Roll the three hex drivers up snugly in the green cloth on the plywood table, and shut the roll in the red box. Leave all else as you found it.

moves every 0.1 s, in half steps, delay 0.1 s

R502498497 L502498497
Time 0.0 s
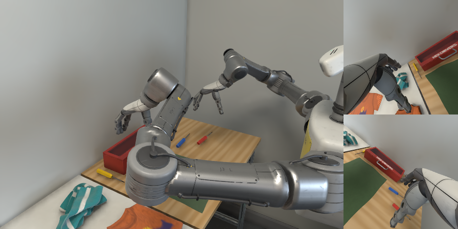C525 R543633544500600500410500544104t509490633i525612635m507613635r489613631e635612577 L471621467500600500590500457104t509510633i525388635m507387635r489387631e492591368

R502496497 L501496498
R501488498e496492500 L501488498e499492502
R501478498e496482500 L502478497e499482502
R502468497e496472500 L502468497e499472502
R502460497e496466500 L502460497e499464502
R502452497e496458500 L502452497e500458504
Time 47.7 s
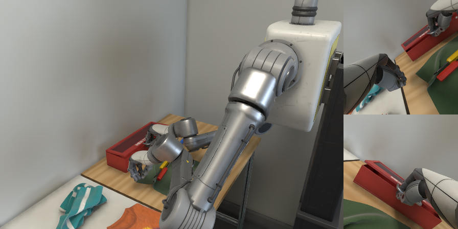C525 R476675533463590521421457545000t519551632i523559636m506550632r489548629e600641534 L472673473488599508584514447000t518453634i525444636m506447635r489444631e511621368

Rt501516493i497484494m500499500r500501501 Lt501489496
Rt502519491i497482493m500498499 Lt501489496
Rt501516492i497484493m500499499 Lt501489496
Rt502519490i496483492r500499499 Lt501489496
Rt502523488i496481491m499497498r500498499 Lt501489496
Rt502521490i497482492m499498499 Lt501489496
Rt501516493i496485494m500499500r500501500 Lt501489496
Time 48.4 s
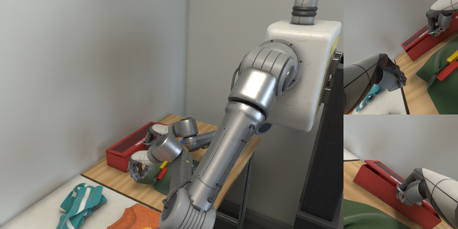C525 R476675534463590521421457545000t519551632i526558636m506551632r489548630e601641534 L472673473488599508584514447000t518453634i525444636m506447635r489444631e511621368

Rt501518491i494485493m500499499r500501500 Lt501489496
Rt502522489i495481492m500497499r500499500 Lt501489496
Rt502520490i496481492m500498499r500500501 Lt501489496
Rt502522489r500499500 Lt501489496
Rt502524487i494480491m500497498 Lt501489496
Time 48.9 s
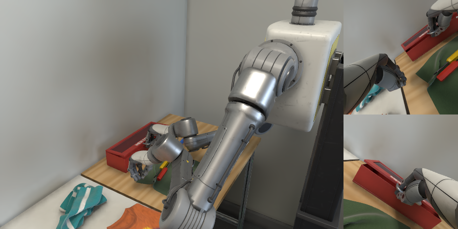C525 R476675534463590521421457545000t519552632i527558636m506550633r489548630e601641534 L472673473488599508584514447000t518453634i525444636m506447635r489444631e511621368

Rt503526486i494479490m500496498 Lt501489496
Rt503526486 Lt501489496
Rt502520490i498481491m500498499 Lt501489496
Rt501512495i499485494m500501500r500501500 Lt501489496
Rt500510496i497487495m500501501 Lt501489496
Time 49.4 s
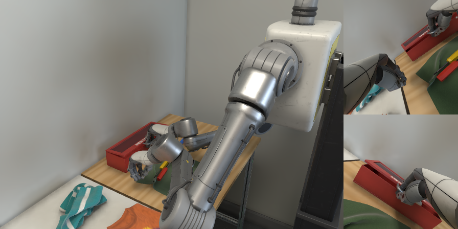C525 R476675533463590521421457545000t519552632i526559636m506550632r489547630e600641534 L472673473488599508584514447000t518453634i525444636m506447635r489444631e511621368

Rt501512495i495488495 Lt501489496
R500490500t501514493i496485494m500499499 Lt501489496
R496472502501502503500t500509496i497488495m500501500r500501501 Lt501489496
R492452507502506504500t500510496i496488495e484492512 Lt501489496
R487438511504506505500t500511495i496487495m500500501e472484533 Lt501489496
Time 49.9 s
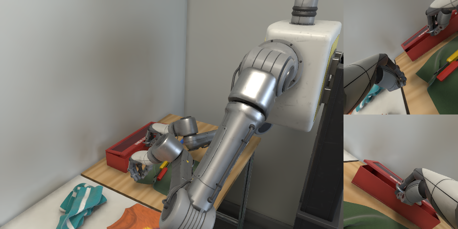C525 R476674534463590521422457545000t519552632i527558636m506551633r489548630e600641534 L472673473488599508584514447000t518453634i525444636m506447635r489444631e511621368

R481434512504504505500t501512495m500499500e469482535 Lt501489496
R477436517503502506500t501513495i496486495r500499499 Lt501489496
R473440519503500506500t501511496i496487495e467482525 Lt501489496
R469442522504500505500t500507497i497489496m500501501r500504500e457472543 Lt501489496
R463448525504500505500t500510496i498488496r500499500e454470541 Lt501489496
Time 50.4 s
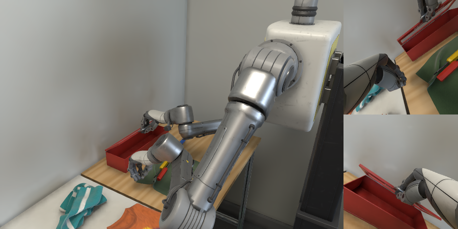C525 R470656538459587525426451546000t519551633i525558636m506550633r489550631e593637541 L472673473488599508584514447000t518453634i525444636m506447635r489444631e512621368

R458450529503500506500t501512495i498489496m500501500r500499499e456474525 Lt501489496
R454454532505500507500t501515494m500501500e458476517 Lt501489496
R452466532505500507500t501514494i496487494e460476514 Lt501489496
R450470531505500507500t501513495e459474511 Lt501489496
R449476533503500506500t501512495i496487495r500501500e458472509 Lt501489496
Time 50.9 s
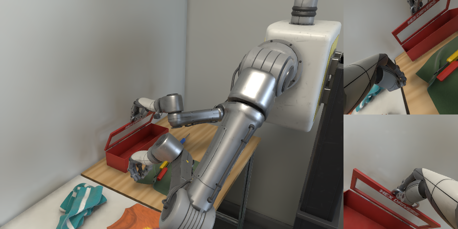C525 R457645546455585528428447544000t519551633i527558636m506550633r489551630e581629549 L472673473488599508584514447000t518453634i525444636m506447635r489444631e511621368

R452480532503500506500t501512495e459474507 Lt501489496
R460486526503500506500t501512495e468480505 Lt501489496
R474490517t501512495 Lt501489496
R492490507t501512495 Lt501489496
Rt501513495 Lt501489496
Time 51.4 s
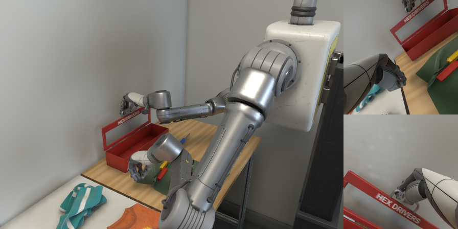C525 R444642554452582531430443543000t519550633i526558636m506550633r489553631e572624550 L472673473489599508584514447000t518453634i525444636m506447635r489444631e512621368

Rt501513495 Lt501489496
Rt501513495 Lt501489496
R503496499t501513495 Lt501489496
Rt501513495 Lt501489496
Rt501513494 Lt501489496
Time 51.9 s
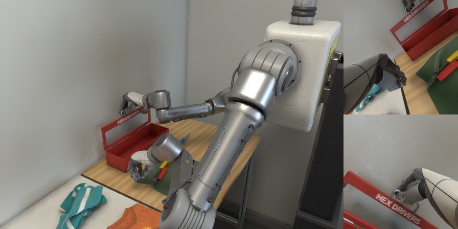C525 R444641554451582531431442543000t519550633i526558636m506550632r489553631e572624550 L472673473488599508584514447000t518453634i525444636m506447635r489444631e512621368

Rt501513494 Lt501489496
Rt501513494 Lt501489496
Rt501513495 Lt501489496
Rt501513495 Lt501489496
Rt501513495 Lt501489496
Rt501513495 Lt501489496
Rt501513495 Lt501489496
Rt501513494 Lt501489496
Rt501513494i496486494 Lt501489496
Rt501513494 Lt501489496
Rt501513495 Lt501489496
Rt501513495 Lt501489496
Rt501514495r500500501 Lt501489496
Rt501514495 Lt501489496
Rt501514495r500499500 Lt501489496
Rt501514494r500497499 Lt501489496
Rt501514494 Lt501489496
Rt501514494 Lt501489496
Rt501514494 Lt501489496
Rt501514494 Lt501489496
Rt501514494 Lt501489496
Rt501514494 Lt501489496
Rt501514495 Lt501489496
Rt501514495 Lt501489496
Rt501514494 Lt501489496
Rt501514494i497486495 Lt501489496
R503496499t501509496i498491497r500499499 L503502506500498500500t501489496
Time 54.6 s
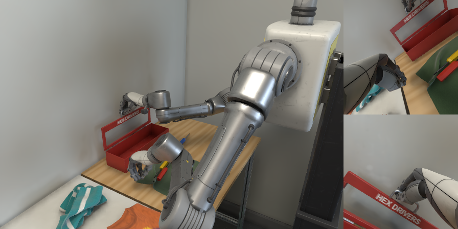C525 R444641554451582531430442543000t518550634i525558636m506550632r488553632e572624550 L472673473489599508584514447000t518453634i525444636m506447635r489444631e512621368

Rt500502499i500498499r500499500 L504514525499492497500t501489496
Rt500499500i500500499r500501500 L505526549497486494500t501489496
Ri500501499 L505536567495480493500t501489496e501542592
Rt500499500i499501500m500502500r500502500 L505538572495478493500t501489496
Rt500499500m500503500 L505536560496482495500t501489496
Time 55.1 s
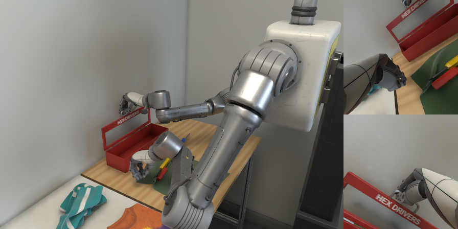C525 R444641553451582531431442543000t518548633i526559636m506549632r488554632e572623550 L473679483492600505589509456000t518453634i525444636m506447635r489444631e512628381

R508490498t499496500i499502500m500506501r500504500 L505532544498488496500t501489496
R518474492t498491501i500504499m500511502r500508500 L502530524499494497500t501489496
R528460486t498487501i500507499m500510502r500508499 L500528512500498500500t501489496
R541456484t498487499i500509499m500512501r500509499 L498526503t501489496
R552468490498498495500t498490499i500506500m501512501r500509500 L495520504500504500500t501489496
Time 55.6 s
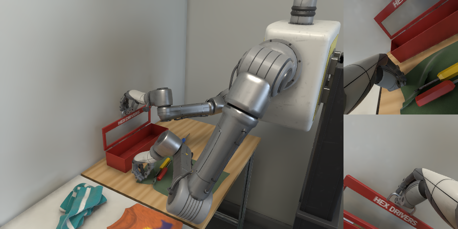C525 R447637552451582531431442543009t516537635i525564636m506560634r488561631e574624551 L473689493496600502593505465000t518453634i525444636m506447635r489444631e515634396

R566504505494496487500t499496500m501508501e542510526 L490510506500508500500t501489496
R579538519489496482500t500501500e561514535 L484508505500512500500t501488495m500505498r500504500
R587560529490496478500e573516534 L479508504500514500500t501488495
R590566532489494475500e577512535 L477506503499514502500t501488495
R591566531488494477500e577506535 L480506503499514502500t501488496
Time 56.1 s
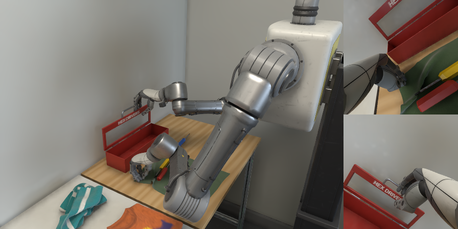C525 R466640554460588524423453544024t515531634i525570635m507571635r488570631e588628557 L470690495496600503590505457000t518454634i525445636m506448634r489447631e511632396

R592564529488494477500e576502536 L481506501500514500500t501488496
R592564529488494477500e574496535 L482506499500514500500t501488496
R591564531488494477500 L481504501500512500500t501488496
R591564531489494475500 L482500499500512500500t501488495
R587562529488494477500 L486490497500510500500t501488495e475482491
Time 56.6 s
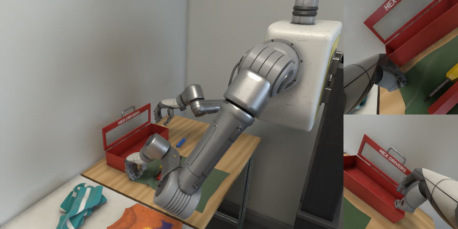C525 R492659562478597512413475543023t515531634i525570635m507571635r488570631e610628567 L464690496496600503584505446000t518454634i525445636m506448635r489448631e505628395

R581556528489496480500 L493468492t501488495e478480485
R570544523490496481500 L499448481t501488496e482480476
R553532516494496487500 L499446458t501488496e485476457
R535520508496498491500 L494454434498498499500t501488496e488470440
R517508503 L491456414498496496500t501489496m500501499r500496500e489460427
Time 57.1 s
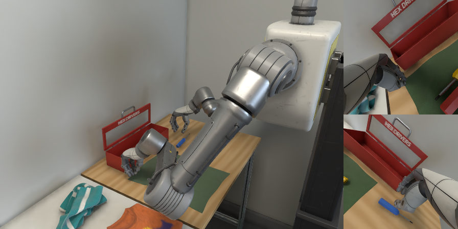C525 R512673569495600502408495540023t515531634i525570635m507571635r488570631e625624573 L462682492496600503582505442000t518454634i525445636m506448635r489448631e501623388

L487456405498494496500t501490496i499507497e491452419
L486456403498496496500t501490496
L490460412498496496500t501488496i498508497
L495468433498498496500t501488496i497509497
L497478457498498496500t501488496
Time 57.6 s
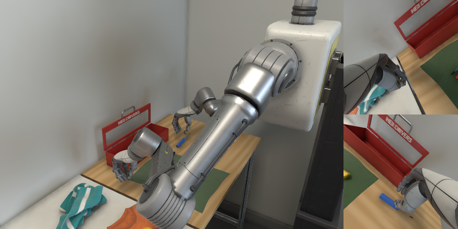C525 R514675569498600501408497540023t515531634i525570635m507571635r488570631e626624574 L459670467499600501584502446000t518453634i526444636m506447635r489445631e500610366

L497490480t501491496i498508497m500502499
Lt500492497i499507497m500501499
Lt501491497
L503498499t501488496i498509497m500502499
R503504499t499497501i500503500m500503501r500504500 Lt501488495m500503499
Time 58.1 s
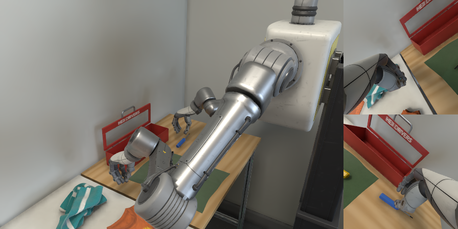C525 R514675569498600501408498540023t515531634i525570635m507571635r488570631e626624574 L458668461501600500584500446000t518454634i525444636m506447635r489445631e500606361

R501520498t499493501i500507500m500507501r500507500 Lt501490496i498508497m500502499
R500534500t499492500i500509500m500508500r500509500 Lt500492497i498507497
R500540500i500506500 Lt501490497i498508497
R501542498 Lt501489496m500502499
R501536498 Lt501490496
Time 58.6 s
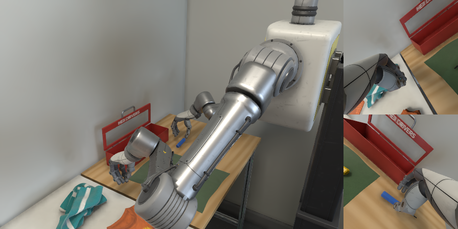C525 R514680569498600501408498540038t514524634i525578636m507578635r488579631e626626572 L459668461501600500584500446000t518453634i525444636m506447635r489445631e500606361

R501530498t500499500 Lt501492497i498507497
R503528499 Lt501491497
R502522501 Lt501490496i498508497
R502512501 Lt501489496
Lt501489496
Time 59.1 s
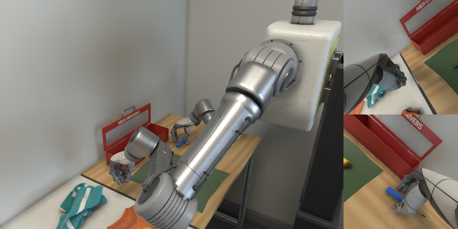C525 R514690569498600501408498540041t514522634i525579636m507579635r488580631e626628568 L459668461501600500584500446000t518453634i525444636m506447635r489445631e500606361

Lt501490496
Lt501490496
Lt501490496
Lt501489496
R502500501 Lt501489496
Lt501489496
Lt501489496
Lt501489496
Lt501489496
Lt501489496
Lt501489496
Rt500500501 Lt501489496
Lt501489496
Rt500501500i500498500m500499500r500499500 Lt501490496
Rt501504500i500495500m500495500r500495500 Lt501490496
R502502501t501506500i500495500 Lt501489496
Ri500495500m500495500r500495500 Lt501489496
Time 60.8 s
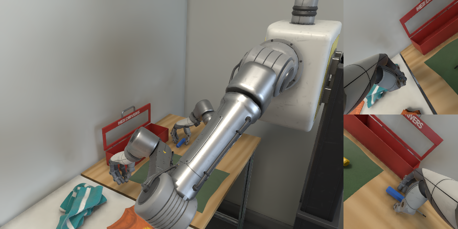C525 R514690569498600501408498540039t514522634i525577636m507577635r488579631e625628568 L459668461501600500584500446000t518453634i525444636m506447635r489445631e500606361

Rt501507500i500495500m500495500r500495500 Lt501489496i498509496
Rt501507499i500495500m500495500r500495500 Lt501489496
Rt501508499i500494500m500495500r500495500 Lt501489496
Rt501507499i500494500m500495500r500495500 Lt501488496m500503499
Ri500494500m500495500r500495500 Lt501488496
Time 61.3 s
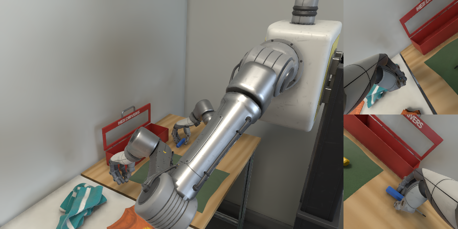C525 R514690569498600501408498540024t515528634i525569636m507569635r488570631e625628568 L459668461501600500584500446000t518453634i526445636m506447635r489445631e500606361

Rt501505500i500494500m500495500r500495500 Lt501489496
Rt500501500i500499500m500495500r500495500 Lt500492497i498507498m500502499
Rt500502500i500497499m499500500r500495500 Lt500493497m500501499
Rt501508498i499495498m499499499r500494500 Lt500493497i498507497
Rt501514496i499492497m500498498r500498499 Lt500493497
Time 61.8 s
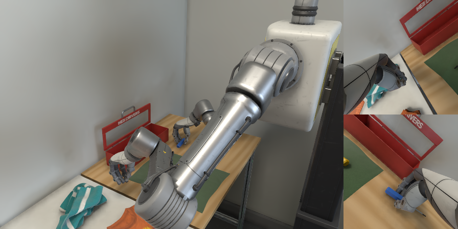C525 R514690569498600501408498540018t515530635i525564636m507564636r488563632e625628568 L459668461501600500584500446000t518453634i526444636m507447635r489445631e500606361

Rt502518495i498491497m500496498r500497499 Lt501489496i497508497m500502499
R503502499t502517495 Lt501488496i497509497m500503499
Rt501516496i499491497m500497499r500498499 Lt501488496
Rt501515496r501497499 Lt501490497i498508497m499502499
Rt501515496 Lt500493497i499506497m499501499
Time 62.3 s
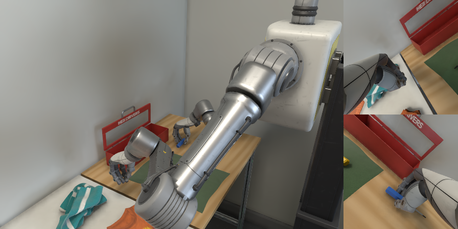C525 R514690569498600501408498540016t515531634i524564636m506563635r488562632e625628568 L459668461501600500584500446000t518453634i525444636m507447635r489445631e500606361

Rt501515496r500498499 Lt500494497
Rt501516496 Lt501491497i498507497
Rt501516496 Lt501488496i497509497m500503499
R502500501t501515496 Lt501488496
R502492501t501515496 Lt501489496m500502499
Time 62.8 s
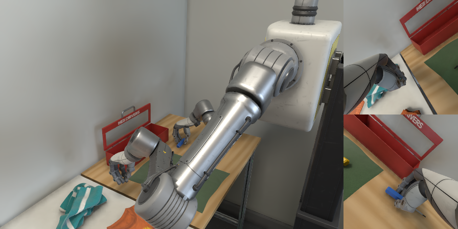C525 R514690569498600501408498540016t515531634i525563636m507563635r488562631e625628568 L459668461501600500584500446000t518453634i525444636m506447635r489445631e500606361

R503480499t501515496e499492513 Lt500492497i499508497
R501460498t501516496 Lt500492497m500501499
R500446496t501516496 Lt501491497
R498444478t501516496 Lt501490496i498508497m500502499
R495456456t501515496 Lt501490496
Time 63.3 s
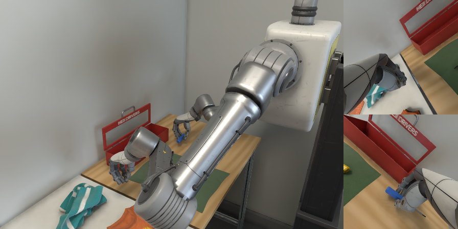C525 R514682568498600502408497540016t515531634i525563636m507563635r488562631e626626571 L459667461501600500584500446000t518453634i525444636m506447635r489445631e500606361

R488478424500502500500t501515496 Lt501490496
R483498396500506500500t501515496e464536445 Lt501490496i498509496
R482506382500506500500t501516496 Lt501489496
R481508376500504500500t501516496 Lt501489496
R481508376500504500500t501515496 Lt501488496
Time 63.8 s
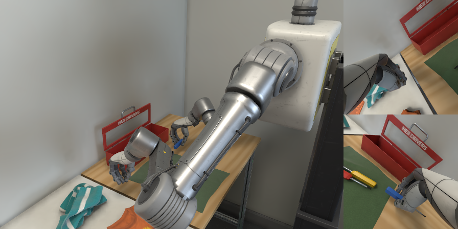C525 R510678543497600501410497543016t515531634i525563636m507563635r488562631e620633560 L458668461501600500584500446000t518452633i526444636m506447635r489445631e500606361

R481508376500504500500t502515496e453532421 Lt501489496
R481510379500504500500t502516496e452524422 Lt501489496
R482508382500504500500t502516496e454520419 Lt501490496
R483506389500504500500t502515496e459514419 Lt501490496
R487506401498504499500t502515496e464508429 Lt501490496
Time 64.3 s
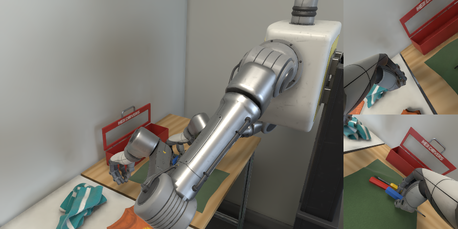C525 R504681510498600502412497547016t515531634i525563636m507563635r488562631e608641537 L458668461501600500584500446000t518452634i526444636m506447635r489445631e500606361

R491504426t502515496 Lt501490496
R495502451499502502500t502516496 Lt501489496
R498500478t502516496 Lt501489496
Rt502515496 Lt501489496
R502498501t502515496 Lt501490496
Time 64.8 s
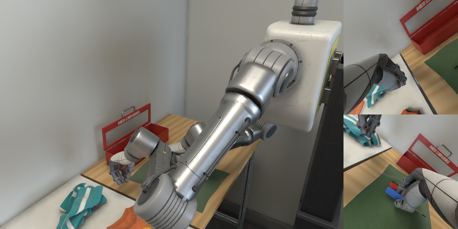C525 R502682495498600502413497549016t515531634i525563636m507563635r488562631e602643524 L458668461501600500584500446000t518452634i526444636m506447635r489445631e500606361

Rt502515496 Lt501490496
Rt502516496 Lt501490496
Rt502516496 Lt501489496
Rt502515496 Lt501489496
R501512503t502515496 Lt501489496
R500530504t502516496 Lt501489496
R500536504t502516496 Lt501490496
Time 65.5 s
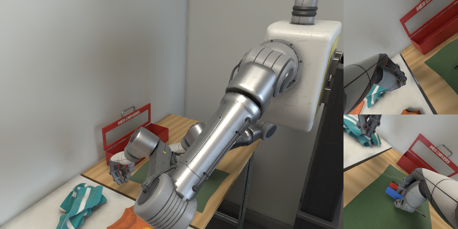C525 R501683495498600501413497549016t515531634i525563636m507563635r488562631e602643524 L458668461501600500584500446000t518452634i526444636m506447635r489445631e500606361

R501532503t502516496 Lt501490496
R503520502t502516496 Lt501490496
Rt502516496 Lt501489496
Rt502517496i498489497m500496499 Lt501489496
Rt502517496 Lt501489496
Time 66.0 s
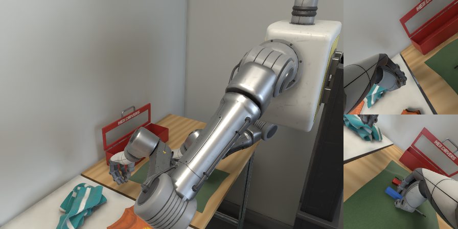C525 R501690496498600501413497549016t515531635i525563636m507563635r488562631e603643524 L458668461501600500584500446000t518452633i526444636m506447635r489445631e500606361

Rt502517495m500495498 Lt501489496
Rt502518495i498488496 Lt501490496
Rt502518495m499494498 Lt501490496
Rt502518495 Lt501490496
Rt502518495 Lt501489496
Rt502518495 Lt501489496
Rt502518495 Lt501489496
Rt502518495 Lt501489496
Rt502518495i498489496m500495498 Lt501490496
Rt501513497i499494498m500499499r500502500 Lt501490496
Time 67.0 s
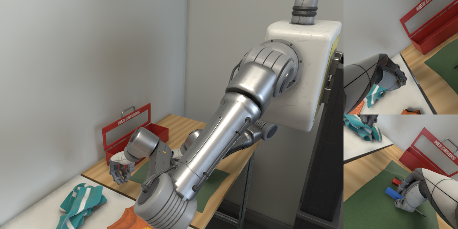C525 R501690496498600501413497549016t515531635i525563636m506563635r488562631e603643524 L458668461501600500584500446000t518452634i526444636m506447635r489445631e500606361

Rt500503499i500504499m500506500r500508500 Lt501490496
Rt499496499i500511499m500510499 Lt501489496
Rt499495499i500510499m500510500r500510500 Lt501489496
Rt499494500i500508500 Lt501489496
Rt500498500i500502500 Lt501489496
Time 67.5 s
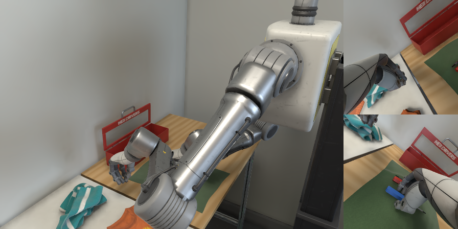C525 R501690496498600501413497549030t515528634i525574635m506574635r488573631e603643524 L458668461501600500584500446000t518452634i526444636m506447635r489445631e500606361

Lt501490496
Lt501490496
Lt501490496
Lt501489496
Lt501489496
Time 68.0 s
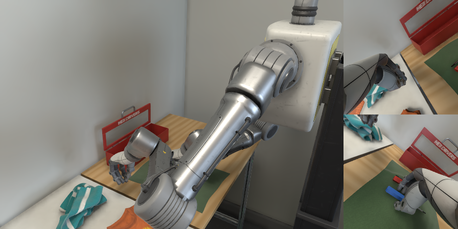C525 R501690496498600501413497549032t515527634i525575635m506575635r488575631e603643524 L458668461501600500584500446000t518452633i526444636m506447635r489445631e500606361

R503494499 L504498505t501489496
R502474501e490498506 L510504522t501489496
R501452503e488496509 L518510545t501490496
R501436514 L528516571t501490496i497509497
R502434533 L535522591501500503500t501490496
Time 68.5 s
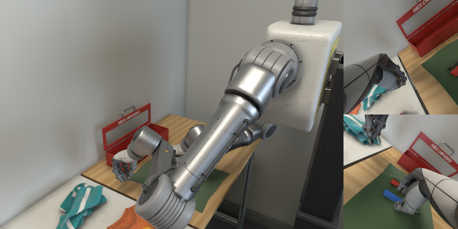C525 R501683496497600501413497549032t515527634i525575635m506575635r488575631e602643525 L461669468501600500584500446000t518452634i526444636m506447635r489445631e499609366

R500456569501502498500 L538524595t501490496e501552588
R498480600499504497500 L536522590t501491496
R498494621e512486571 L528516569t501491496
R501498625500504500500e515482575 L520508546t501489496
R503500617500506500500e515482566 L512502523t501488496i498509496
